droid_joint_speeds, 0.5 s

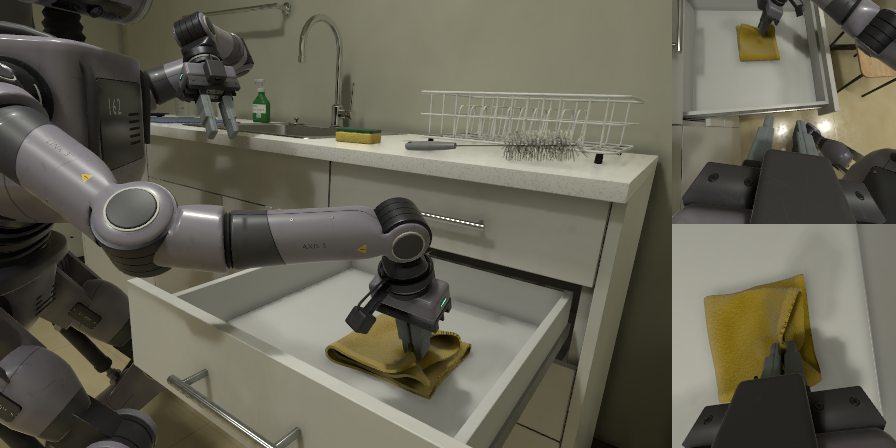R joints 58 30 -38 47 65 -76 -45, 629 -321 669, 28 32 -91, 72 -69 -2, 8. L joints 113 21 -83 122 92 -66 47, 328 -47 943, 29 -50 -82, -86 -50 0, 28. Torso joints 202. Camera 431 -877 998, 13 96 -26, 99 -12 5

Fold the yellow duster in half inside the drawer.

[-0.03, 0.05, 0.01, 0.17, 0.01, -0.08, 0.09, 0.94, 0.00, 0.00, 0.00, 0.00, 0.00, 0.00, 0.00, 0.70, 0.000]
